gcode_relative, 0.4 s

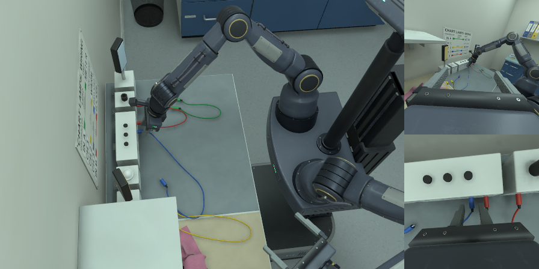R 636 -143 57, 38 0 -92, 0 -100 -1, 32. L 286 370 334, 58 -81 -7, -80 -58 12, 110. Base. Camera 570 619 1348, -10 -48 -87, -99 13 4

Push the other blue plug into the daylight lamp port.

T1 G91 G1 X-27.8 Y53.1 Z32.0 A-0.3 B0.3 C-16.3 S32.2
T2 G91 G1 X-0.1 Y-0.4 Z0.2
